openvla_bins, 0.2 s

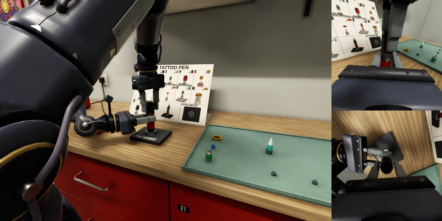R -58 -11 628, 3 96 29, 78 -20 59, 42. L -57 26 640, 92 -13 37, 39 25 -89, 29. Base. Camera 288, -3 -96 -29

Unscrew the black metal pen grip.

128 128 128 128 128 128 5 128 128 128 128 128 128 1 128 128 128
